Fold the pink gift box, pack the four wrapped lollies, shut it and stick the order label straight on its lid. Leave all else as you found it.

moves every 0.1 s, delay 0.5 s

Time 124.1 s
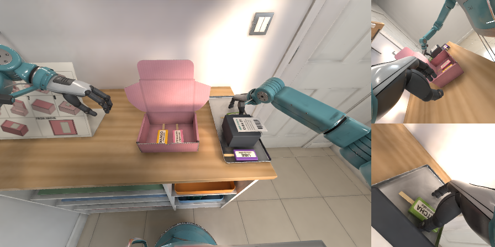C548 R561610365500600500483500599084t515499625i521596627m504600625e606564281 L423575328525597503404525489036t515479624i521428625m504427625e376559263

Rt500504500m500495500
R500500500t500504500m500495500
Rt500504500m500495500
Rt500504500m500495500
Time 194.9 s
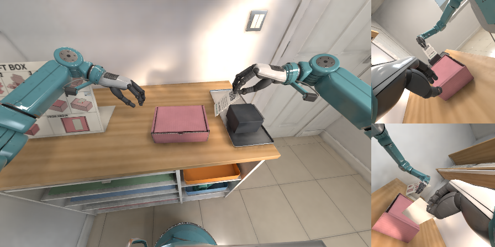C548 R537563343435575512426434513000t516541623i522551624m504552624e614559275 L449579344534594500406534500016t515470625i521438626m504438626e392558281

R485500502500513500500 L504499500500500499500
R485500501500512500500e500476504 L503499500500500498500
R486500499501509500500 L502499500
R487500498501508501500e495501505 L502499500
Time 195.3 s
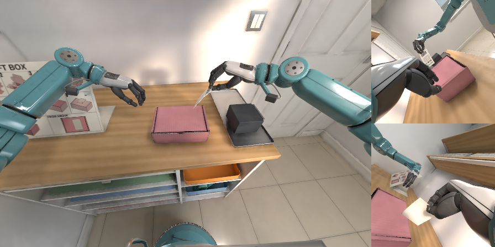C548 R519563350440575528432434532000t516541623i521551624m504552624e612556279 L451578344536593500407536499008t516465624i521443625m504440625e393558281

R488500499500508501500 L502500500500499500500
R489500501500509500500
R490500501500510500500 L501499500
R486501500500513500500t503512496m500495497 L504499500500499498500
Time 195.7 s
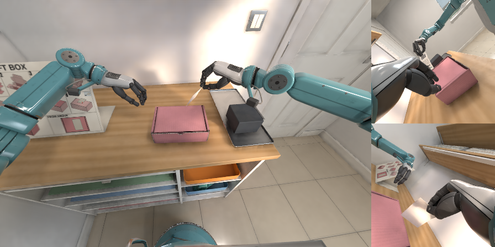C548 R513563351446575538438434542000t515541623i520551624m504552624e612548281 L452578345538593500407538499010t515466625i521441626m504440626e393559281

R481502498500518500500 L507498500500499497500
R479501496501522500500 L507499500500499497500
R481500494501524500500 L506498500500499498500
R485501492501524500500 L504499500
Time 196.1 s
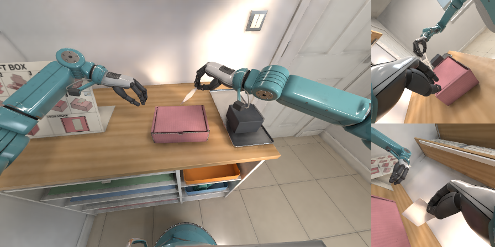C548 R508563351451575544444434550000t515541623i520551624m504552624e608555283 L452578344538593501408538498010t515466625i521441626m504440626e393559281

R487503490500523500500 L502499500500500499500
R489504488500523499500 L501500500
R490504487500523499500
R492503489500519499500
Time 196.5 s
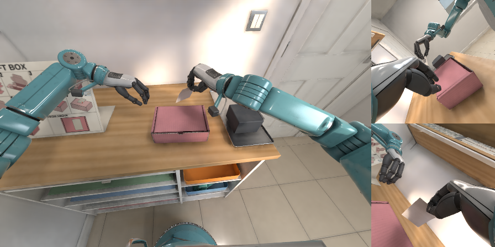C548 R501563349465575557461433564000t515541623i520551624m504551624e594568289 L455577344541591501409541496010t515466625i521441626m504440626e393560281

R494502491500515499500
R497502494500510499500
R498501497500505499500
R499501499500502499500
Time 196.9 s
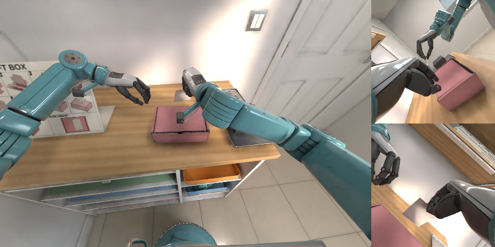C548 R497564345485574565485433573000t516541623i520551624m504551624e576574294 L456577344542591501409542496010t515466625i521441626m504440626e393560281

R499501500500501499500
Rt501512495m500496498
R500500500
hold
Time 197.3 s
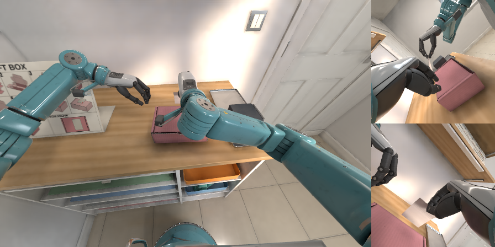C548 R496565343496574567496433574000t516541623i520551624m504551624e566575295 L456577344542591501409542496010t515466625i521441626m504440626e393560281

hold
hold
R501500500 L501500501
hold
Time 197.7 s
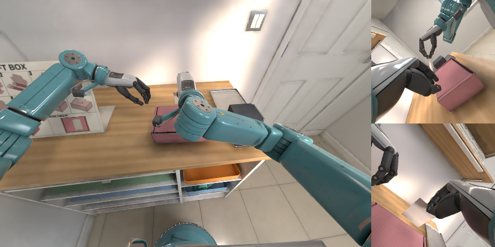C548 R496565342497574567497433574000t515541623i520551624m504551624e565575295 L456577344542591501409542496010t515466625i521441626m504440626e393560281

hold
hold
R500509496
R500516493
R501516495
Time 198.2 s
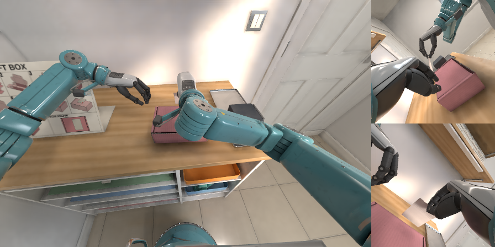C548 R496565342497574567496433574000t515541623i520551624m504551624e566575295 L456577345542591501409542496010t515466625i521441626m504440626e393560281

R500512498
R500511497e503503497
R500513494e503504497
R500515490e503507495
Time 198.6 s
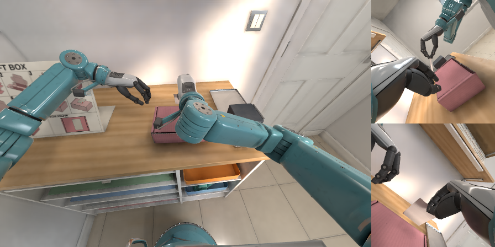C548 R496568341497574567496433574000t515541623i520551624m504551624e566577294 L456577345542591501409542496010t515466625i521441626m504440626e393560281

R500515489 L501500500
R500512491 L506501500
R501510493 L512502500500500499500
R501507496 L516502500
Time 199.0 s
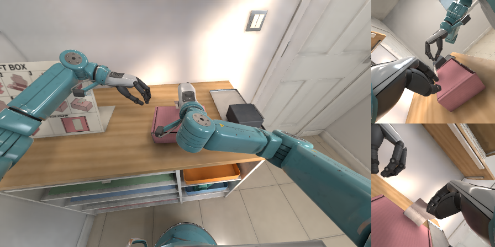C548 R496574339497574567496433574000t515540623i520551624m504551624e568580292 L456577345542591501409542496010t515466625i521441626m504440626e393560281

R501504497 L518502501500499498500
R500503497 L520502501
R500503498 L521502501500500498500
R500503498 L522502500
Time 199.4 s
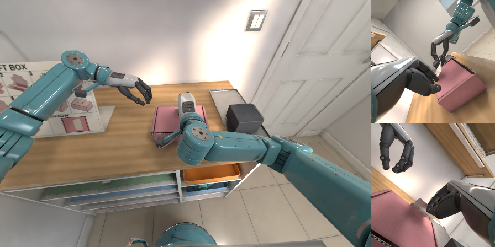C548 R496579335497574567496433574000t515540623i520551624m504551624e568583290 L459577345543590501410543496010t515466625i521441626m504440626e394561282

R500503498 L521502500500500498500
R500504498 L520502500501500498500
R500504498 L520503501501500498500e507502504
R500504498 L520503501500500498500
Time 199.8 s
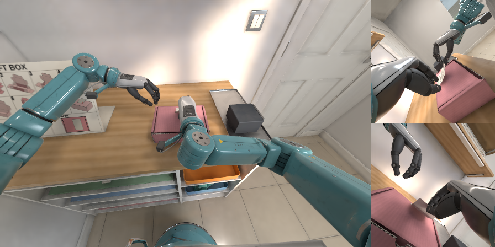C548 R496581334497574567497433574000t515540623i520551624m504551624e569584289 L467578345545589501411545496010t515466625i521441626m504440626e397563283

R500503498 L520502501
R500503498 L520503501500500499500
R500504498 L521504501500500498500
R500506497 L520505501
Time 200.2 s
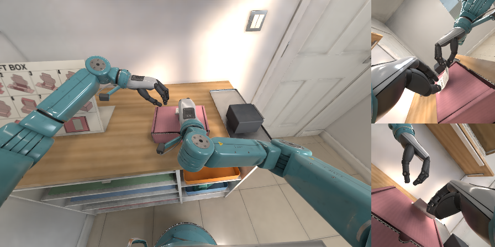C548 R496582333497574567496433574000t515540623i520551624m504551624e569585289 L476579345547588502412547496010t515466625i521441626m504440626e401564285

R500508496 L520506500
R501508496t500513495i500489495 L518508499
R501508496e503501498 L517510498
R501507497 L517511498
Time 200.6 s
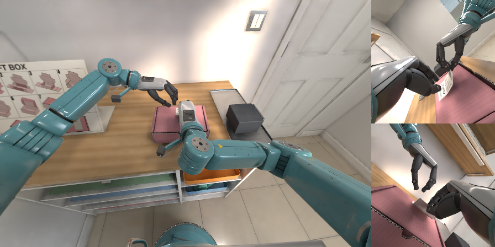C548 R496584332497574567496433574000t515540623i520551624m504551624e569586288 L485580346549587501413549496010t515466625i521441626m504440626e406565287

R501507497 L517511497
R500506497 L512513497
R500504498 L507515498
R500502499 L503516498
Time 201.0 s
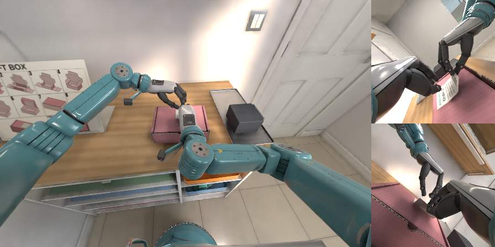C548 R497587331497574567496433574000t515540623i519551624m504551624e570587287 L493584345549587501413549496010t515466625i521441626m504440626e410567288

L502515498
L501509499
L500506499500500500500t499504501e498501499
Lt499506501e498500500
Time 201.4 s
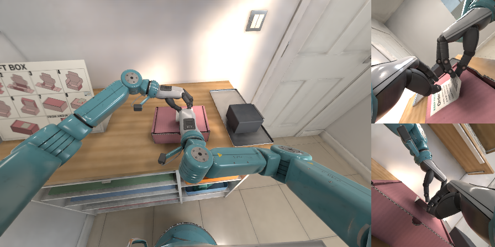C548 R497590330497574567497433574000t515540623i519551624m504551624e570588286 L498589344549587501413549496010t515466625i521441626m504440626e413570288

L501505500500500500500t499507502
Rt500510497i500491497m501497499 Lt499508502
R500499500t500503499i500497499m500499500 Lt499509502
R500498500t500499500i500501500m500501500 Lt499510502
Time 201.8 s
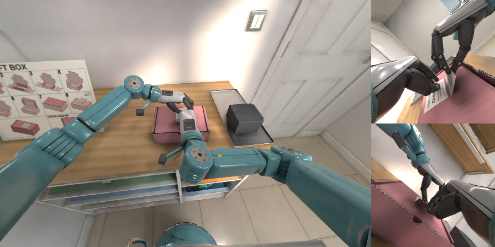C548 R497590330497574567496433574000t515540623i519551624m504551624e571588286 L498592344550587502413550496006t515461623i521441626m504440626e413572288

R500498501i500502500 Lt499511502
R500498501t500499500i500502500m500502500 Lt499511502
R500497500t500498500i500503500m500503500 Lt499512503
R500497499t500494500i500507500m500508500 Lt499512503
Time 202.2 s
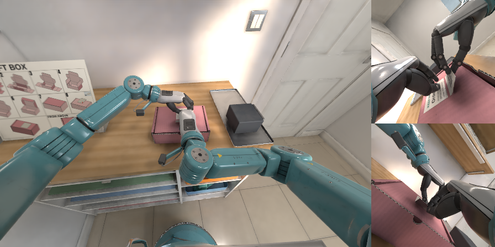C548 R497590330497574567496433574000t514540623i519551624m504551624e570588286 L498592344550586502414550496006t515461623i521441626m504440626e413572288

R500496496t500492500i501508501m500509501 Lt499513503
R501494493t501492500i501507501
R501493490t501494500i501504501m500504501 Lt497514503
R500494489 Lt494514503
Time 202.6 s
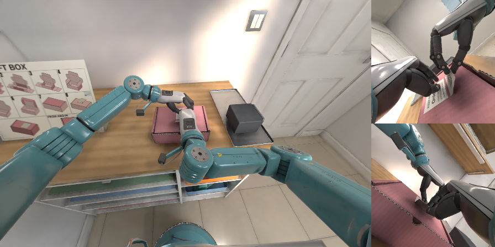C548 R497589330497574567496433574002t515537624i519553624m504554624e570588286 L499592344550586502414550496007t516463623i521441626m504440626e413572288

R499494490i501501500 Lt492514503
R499495492t500501499i501501500 Lt491515502
Rt500504500 Lt491515502
R500500500 Lt491516502
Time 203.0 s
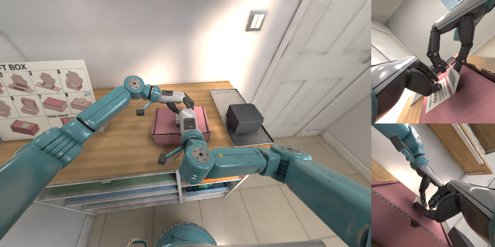C548 R497587328498574567497433574020t515527624i520562625m504562625e570588286 L499592344550586501414550496008t520463624i521441626m504440626e413572288

R500500501e499503497
hold
Lt494517502
Lt494517502
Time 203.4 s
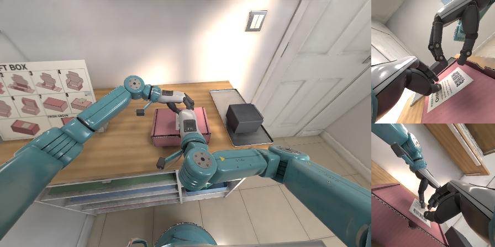C548 R497586325497574567496433574021t516527624i521563625m504563625e569588286 L499592344550586502414550496008t516464624i521441626m504440626e413572288

hold
Lt494518502
hold
R500501502 Lt494518502
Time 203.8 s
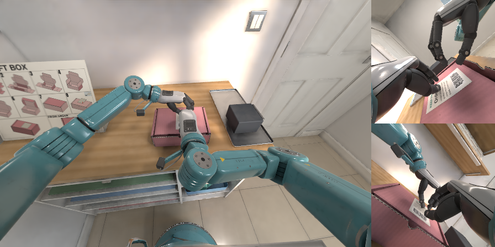C548 R497586325497574567496433574018t516530624i521563625m504563625e568589286 L499592344551586502414551496009t515465624i521441626m504440626e413572288

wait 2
R499501501 Lt494518503
hold
R500502507t499504500i500496500m500496500 Lt494519503
R502503518500499500500 Lt494519502
R502507522t500504500i500495500m500496500
R501512517t500504500m500497500
R499514508t500504499i500498499m500499500
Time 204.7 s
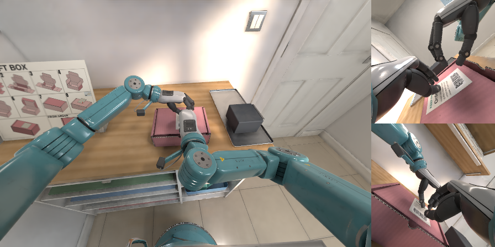C548 R497586326497574567496433574018t516530624i521563625m504563625e568589286 L499591344551586502414551496009t515465624i521441626m504440626e413572288

R499513500t500501500i500499500m500499500 Lt495520502
R499510494t500503499i500497499e502503498 L497507502
R499506489t501509497i499493498m500497499 L498506502
R499505490t502514495i499489496m501494498 L497502502
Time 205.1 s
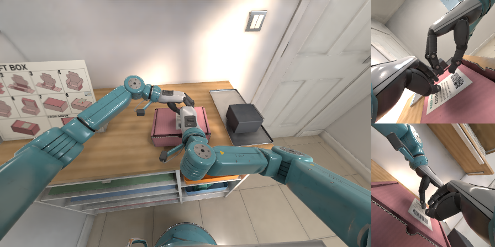C548 R497589332497574567496433574009t515535624i521558625m504559625e571589285 L499591344551586502414551496010t515465624i521441626m504440626e413572288

R500503495t501511496i499492497 L497495501500499501500
R500502498t501508497m500497499 L497493508t496516501
Rt500492503i500504502m499504502 L498495520500499500500t498510500
R500502500 L499501523t500503500
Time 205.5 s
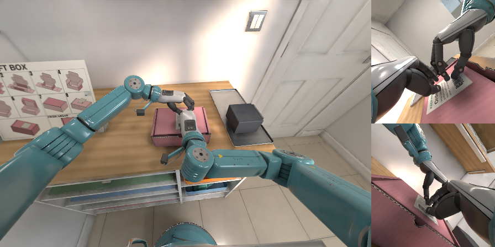C548 R497593330497574567496433574000t516542622i521554624m504557625e572590284 L499591344551586502414551496010t515466624i521441626m504440626e413572288

L499508516t501497500
R500503500499499500500t500491503m500501500 L500512503t501494500
Rt500489503 L501512492t499494499
R500501500t500488504 L501508486t500496500
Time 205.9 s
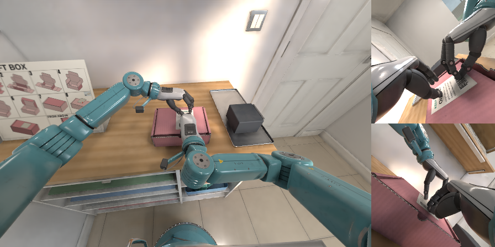C548 R497593328497574567496433574000t515545621i521554625m504554624e572591283 L498589347550587502414550495026t511481626i521441626m504440626e415569290

R500497500t500487503 L500503485t503498500
R500489500t500486503 L498492488e486498496
R500479500t500488503 L495479493t504500500
R500478501t500496501 L494476497t502498500
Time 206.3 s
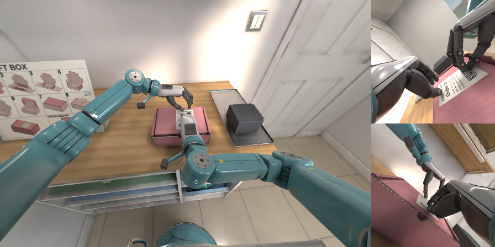C548 R497593328496574567496433574000t515543622i521557626m504557625e572591283 L498590350550587503414550495015t511471625i521441626m504440626e417570290

R500487501t500504499 L497487498
Rt500507498 L499497500t500498500
hold
hold
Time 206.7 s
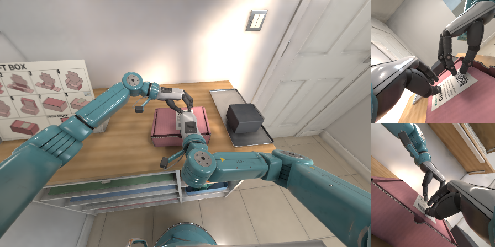C548 R497588328496575566495433574011t515531626i521557626m504557625e571590284 L497587345550587503414550495013t514468625i521441626m504440626e412569288

hold
hold
R500500499
hold
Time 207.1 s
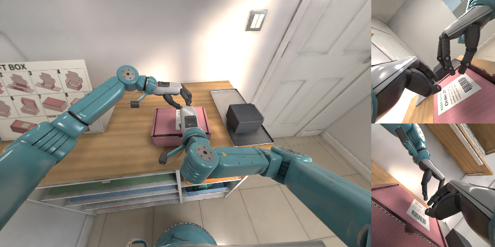C548 R497585328496575566495433574006t515536624i521557626m504557625e570589285 L496583345550587502414550495010t515466625i521441626m504440626e411568289

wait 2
R511497504498493499500t500494500i500506499m500506500e523490501 L488497499500500501500t500505500i500495500m500495500
R523493508496486497500t500489500i500512499m500512500 L475495499500500502500t500511500i500489500m500490500
R528490510495484497500t500484500i500516500m500515500 L469493500500499503500t500515500i500485500m500485500
R527491509495483497500t500483500i500517500m500516500 L469493500500499503500t500517500i500483500m500484500
R527491510495483497500t500482500i500517500m500518500 L469492500t500516500i500484500m500484500
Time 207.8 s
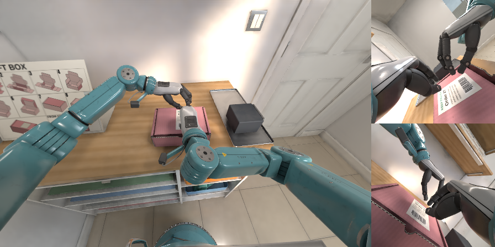C548 R497585328496575567495433574006t515536624i521557626m504557625e570589285 L496583345550587502414550495010t515466625i521441626m504440626e411568289

R528491511495483497500 L469492500499500502500
R528491511495483497500 L469492500499499503500
R527491511495483498500e542461480 L470491501500499503500e485488495
R527491511494483498500 L470492501500500503500
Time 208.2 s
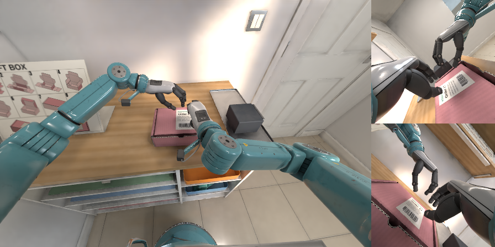C548 R506582331487579561479438576033t515523624i521571625m504570625e591580284 L486581345547588503412547494035t515478625i521428626m504427626e404566286

R527492510494483497500 L470493501500500503500
R527492510494483497500 L470494500499499503500
R526492510494483498500 L470493500
R526491510495484498500 L470493501500500502500
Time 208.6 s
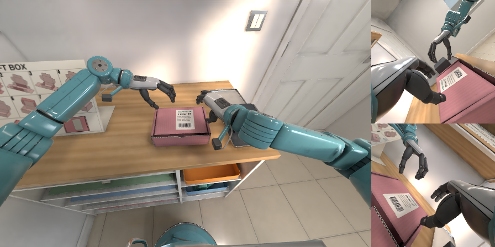C548 R517579335477583550457445572062t515509624i521585625m504585625e611566276 L473578345544590503411544493061t515491625i521415626m504415626e397562283

R525491510495484498500 L472493502500500503500
R520493508496487498500 L477494501
R514494505497489499500 L484496500
R507496503498493499500 L490498500500500501500
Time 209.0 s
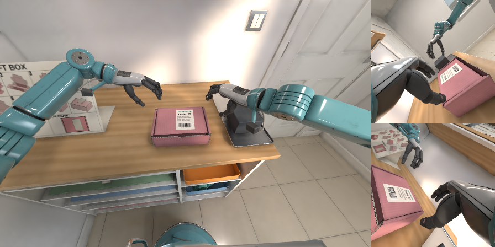C548 R528575339470588536438453563063t515508624i521585625m504586625e621551269 L460575345541591503409541492062t515491625i521415626m504415626e392559281

R504498501499496499500 L494499500
L497500500
hold
hold
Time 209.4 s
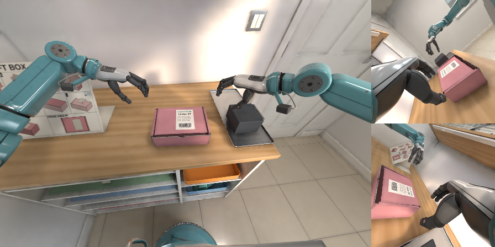C548 R538572342466591525425458552063t515508624i521585625m504586625e622548268 L449572345538592503408539492062t515491625i521415626m504415626e390557280

hold
hold
hold
hold
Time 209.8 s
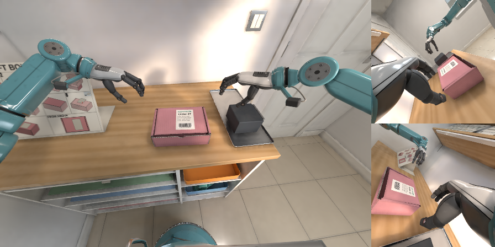C548 R540571343466591522422460548063t515508624i521585625m504586625e621548269 L447572345538593503408538492062t515491625i521415626m504415626e390556280

hold
hold
hold
hold
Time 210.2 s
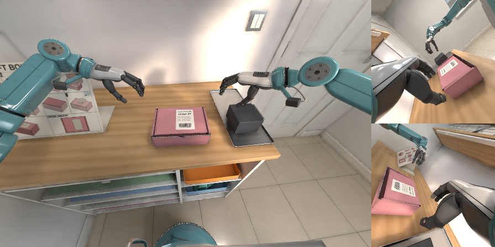C548 R539571343466592522422460548063t515508624i521585625m504586625e621548269 L447572345538593503408538492062t515491625i521415626m504415626e390556280

hold
hold
hold
hold
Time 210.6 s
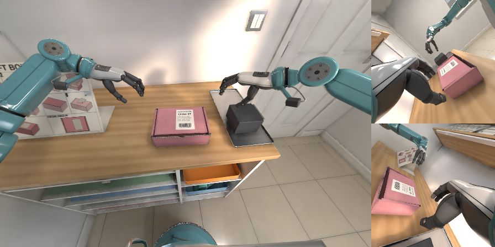C548 R539571343466592522422460548063t515508624i521585625m504586625e621548269 L447572345538593503408538492062t515491625i521415626m504415626e390556280

done
